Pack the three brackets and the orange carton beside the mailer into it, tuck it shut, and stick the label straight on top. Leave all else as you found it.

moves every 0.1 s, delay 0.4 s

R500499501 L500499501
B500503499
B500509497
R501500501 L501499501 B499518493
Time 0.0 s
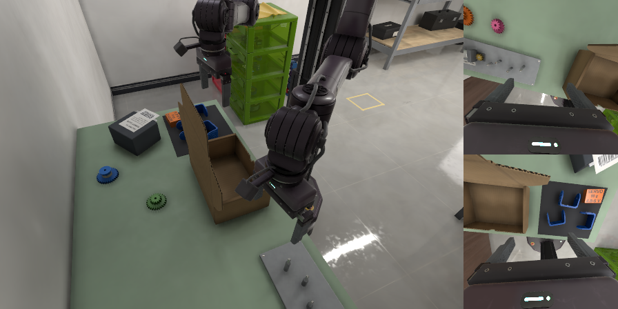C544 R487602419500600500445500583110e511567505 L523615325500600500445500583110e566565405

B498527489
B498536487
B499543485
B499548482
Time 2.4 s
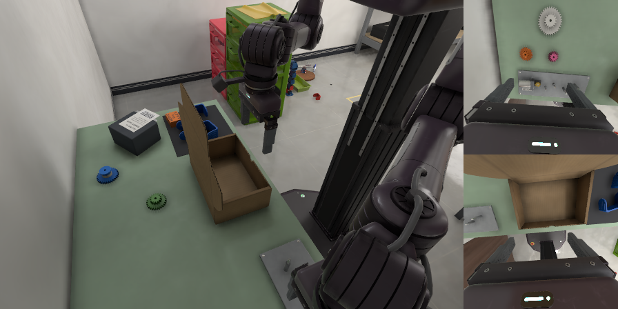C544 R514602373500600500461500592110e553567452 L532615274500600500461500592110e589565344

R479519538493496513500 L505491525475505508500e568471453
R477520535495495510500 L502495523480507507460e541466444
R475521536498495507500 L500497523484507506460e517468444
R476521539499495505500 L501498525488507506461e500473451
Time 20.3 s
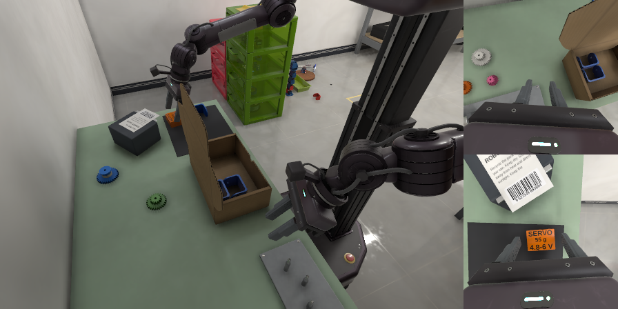C544 R444643451471594484451500587085e537560487 L520619321443582498496500600036e637553331

R501499500500500500460
R501499500500500500460
R501499500500500500460
hold
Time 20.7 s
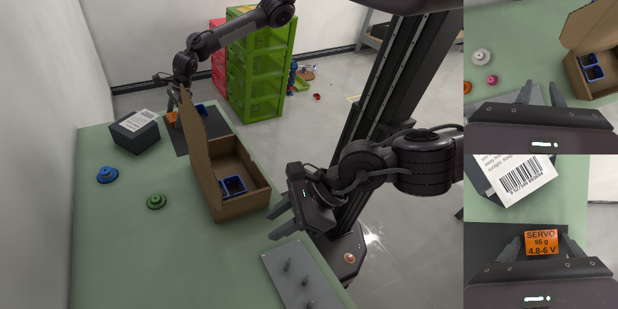C544 R444647451470594484451499587085e537560486 L520619321443582498496500600036e637553331

R501499500500500500460
R501499500500500500460
R501500500500500500490
R500500500500500500490
R501487500500500500490
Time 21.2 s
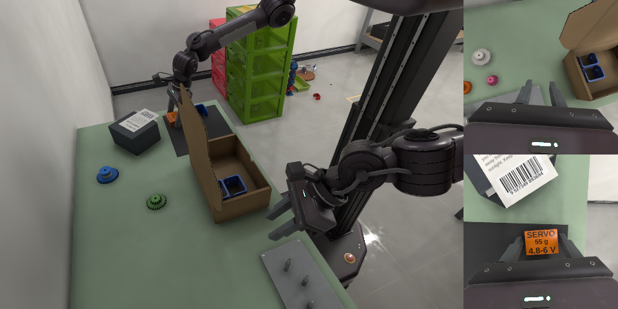C544 R444647451470594484451499587068e537560486 L520619321443582498496500600036e637553331

R502465500
R508454493500501500500
R519460481500502500500
R527472469500502500500
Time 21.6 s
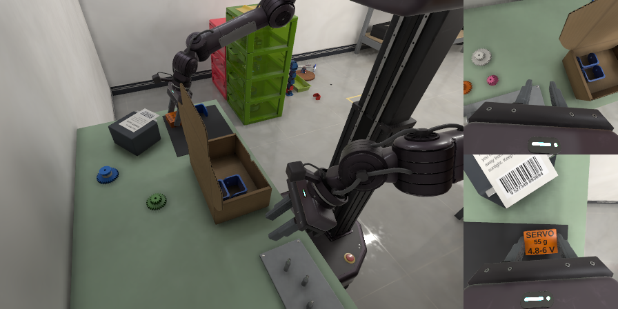C544 R444647451470594484451500587061e537560486 L520619321443582498496500600036e637553331

R532484461500502500500e518505495
R535491457500502500500
R536493458500502500500
R535493460499502500500
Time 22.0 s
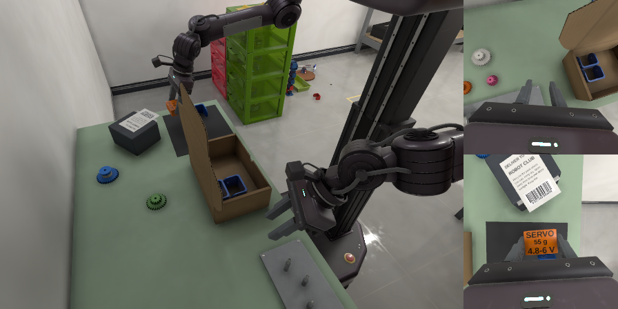C544 R450630445469594485453499588061e543561488 L520619322443582498496500600036e637553331

R534492460499502500500
R529492458500502500500
R522495454500502500500
R516498450499502500500
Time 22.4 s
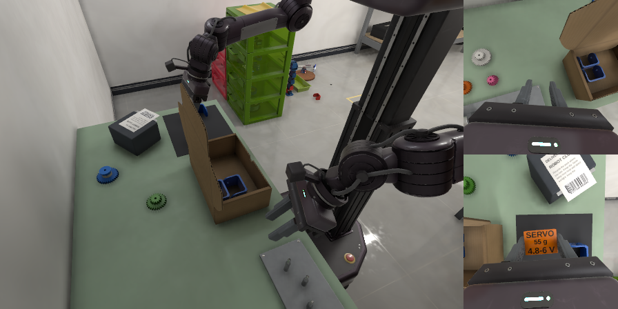C544 R465626427469594486456499590061e551563487 L520619321443582498496500600036e637553331

R513499449499502500500
R511502450500502500500
R510505449500502500500
R508505461
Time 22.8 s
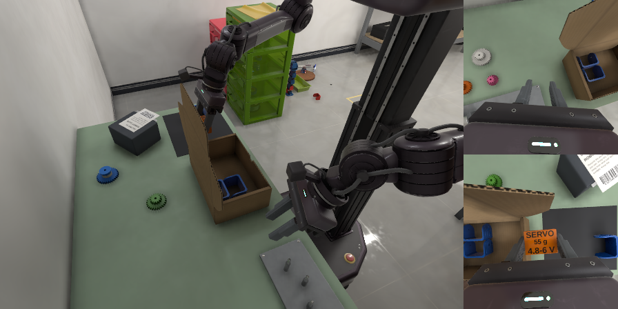C544 R476623408469594487459499591061e551564485 L520619321443582498496500600036e637553331

R504502482
hold
R501499503
hold
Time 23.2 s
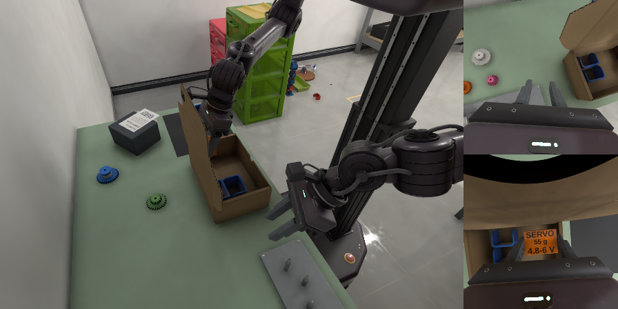C544 R481625385469594488462499592061e541565473 L520619321443582498496500600036e637553331

hold
R500517500
R499535499
R500541498
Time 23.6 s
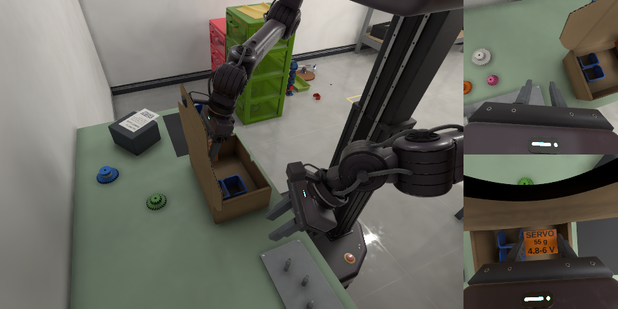C544 R482626383469594487462500592061e539565470 L520619321443582498496500600036e637553331

R500537497499501501500e491498489
R499528497
R497516499499500500515
R499507501500500500512
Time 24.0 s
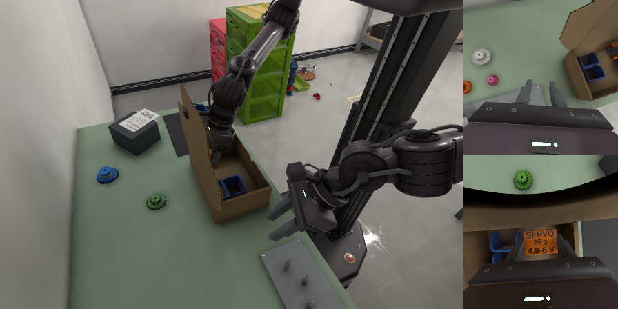C544 R481636382469594488462499592061e538564469 L520619321443582498496500600036e637553331

R500501501
hold
hold
hold
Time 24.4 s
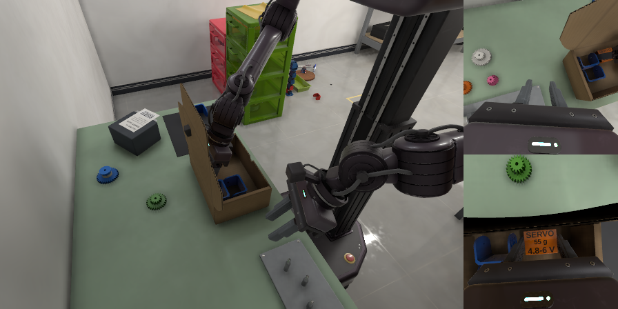C544 R480647381468594487463500593061e536564465 L520619321443582498496500600036e637553331

R501495501
R502473501
R503451503500498500500
R505444510500489500500
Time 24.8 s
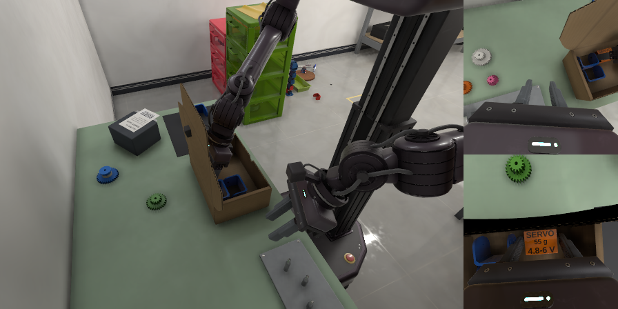C544 R480647381468594488463499593073e535564464 L520619321443582498496500600036e637553331

R505451520500479500515
R502469538500473500500
R500488554500470500500e530501525
R501498561500469500500e523498524
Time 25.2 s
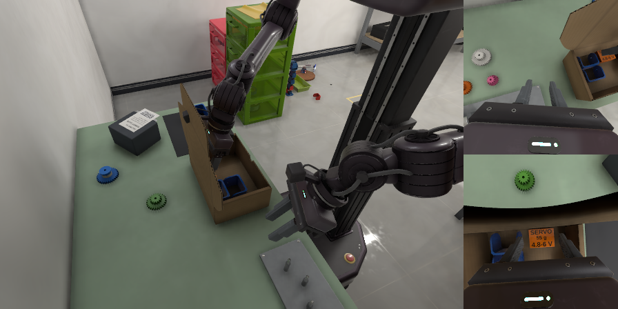C544 R481633381468594486459500591073e537564468 L520619321443582498496500600036e637553331

R501500562500468500500e510495523
R498503562501468499500
R493506561501468499500
R487509559500468499500
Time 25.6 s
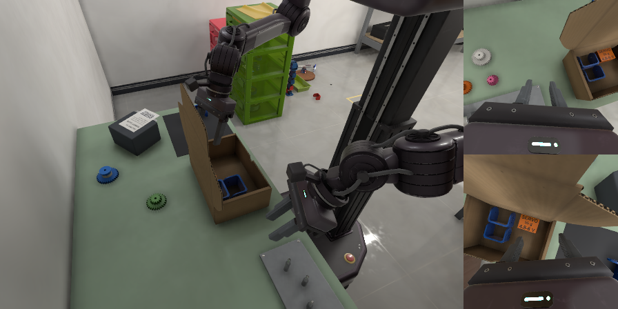C544 R482621399476594474426500568076e548565479 L520619321443582498496500600036e637553331

R483511556500468500500e463474534
R481512555500469500500e456466534
R481513556500469500500e456464526
R483514556500469500500e458466516
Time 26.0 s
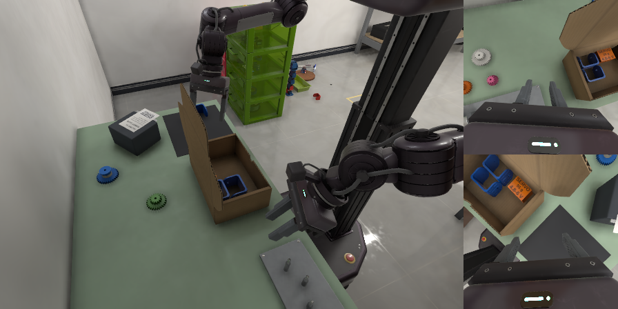C544 R479623425491594467403499525088e548561491 L520619321443582498496500600036e637553331

R485513554501472500500e463474504
R491506535501483500500
R498501511500494500500
hold
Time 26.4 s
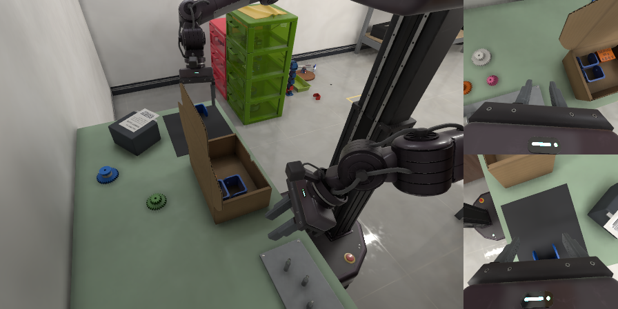C544 R470629449507594466403500478088e531548505 L520619321443582498496500600036e637553331

hold
hold
hold
hold
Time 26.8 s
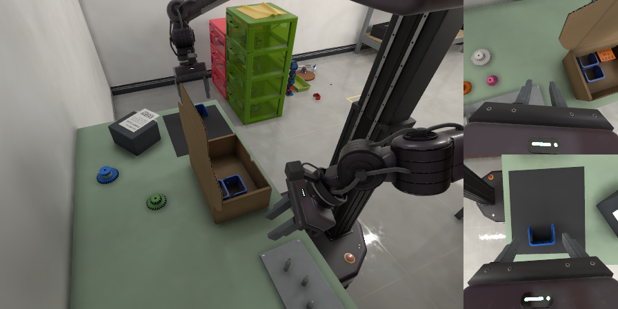C544 R466632461515594468410500457088e521541506 L520619322443582498496500600036e637553331

R501500499
hold
hold
hold
R502516499
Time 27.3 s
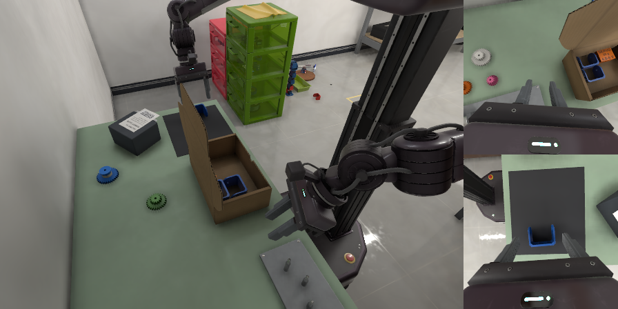C544 R466632461515594469409500457088e521541506 L520619321443582498496500600036e637553331

R502532498501499500500
R502533498
R500523499500500501460
R501512500500500501460
R501503500500500501460
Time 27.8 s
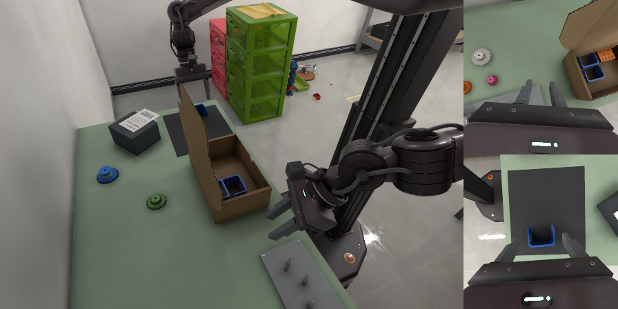C544 R466635460515594469409500458088e520542504 L520619321443582498496500600036e637553331

hold
R502499500500500500460
R501499500500500500460
R501499500500500500490
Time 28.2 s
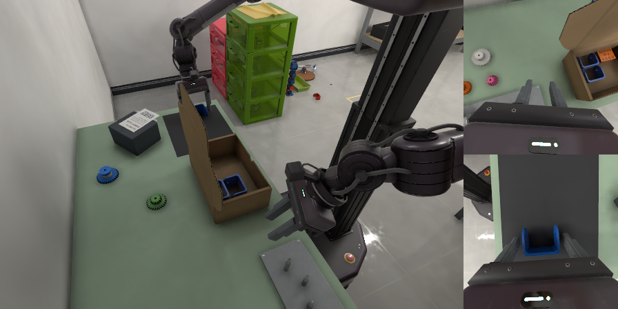C544 R467646460515594469410500457088e519545498 L520619321443582498496500600036e637553331

R501499500500500500490
R501496500500500500490
R502478500
R503460498500502500500
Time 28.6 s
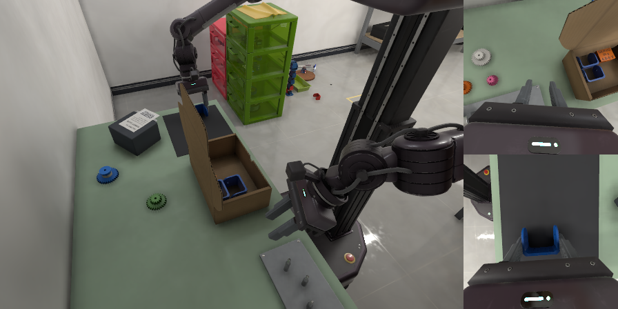C544 R467646460515594469410500457066e519545498 L520619321443582498496500600036e637553331

R507457488500510500500
R511464476500520500500
R515475465500525499500
R516485458499526499500
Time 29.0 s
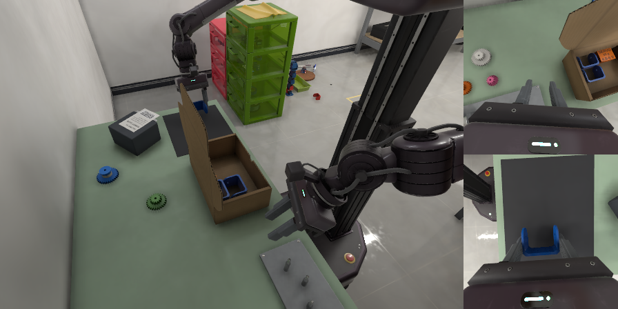C544 R467640460514594469410499457066e520544501 L520619321443582498496500600036e637553331

R516489454499527500500
R516490455500527500500
R516491456500527500500e519520485
R516492456499527500500
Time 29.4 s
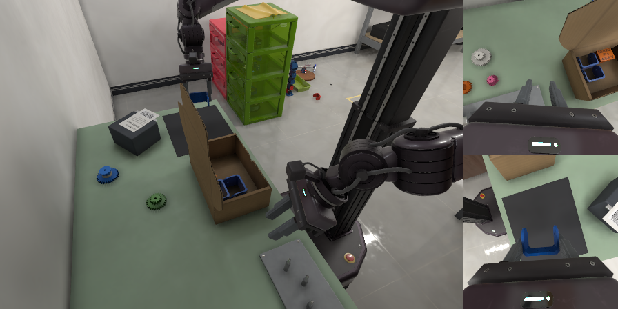C544 R471626448505594467401500486066e528542509 L520619322443582498496500600036e637553331

R517493456500527500500
R517494456500526500500
R517495456500526501500
R517497457500527501500
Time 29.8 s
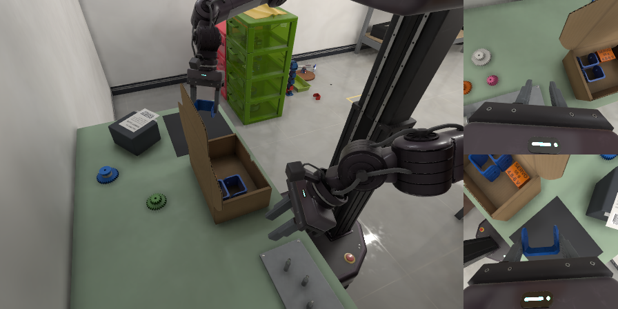C544 R477623431493594467402500522066e536550506 L520619321443582498496500600036e637553331

R517498457500527500500
R517498457500526500500
R517503458500526501500
R517507462499525501500
